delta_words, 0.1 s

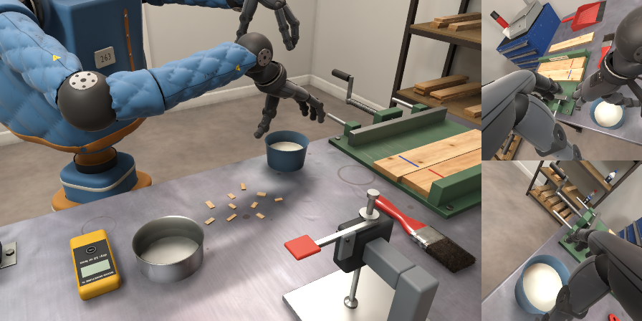R 97 379 782, 1 100 1, 80 -2 60, 96, tips 17 -32 110, 31 125 111, 6 126 112, -20 124 110. L 51 204 860, 0 100 0, -95 0 31, 96, tips 17 13 122, 29 -106 123, 6 -107 125, -18 -107 121. Camera 1277, -1 51 86, 100 1 0

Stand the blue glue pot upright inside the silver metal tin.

R right 2 down 11 away 2 tipaway 0t500504505i499495504m500495504r501495504 L right 0
